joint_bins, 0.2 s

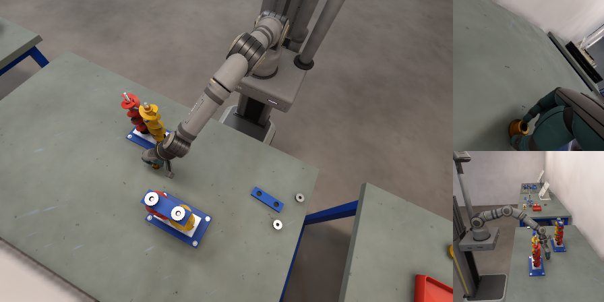R joints -3 66 -20 63 -25 42 89, 612 -177 777, 0 0 -100, 26 -97 0, 13, tips 13 22 104, 13 58 105, 5 36 63. Torso joints 524. Base. Camera 765 130 1502, -41 -12 -90, -44 89 8

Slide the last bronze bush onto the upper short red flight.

128 128 128 128 128 128 128 23 128 130 128 128 126 128 128 128 128 128 128 128 128
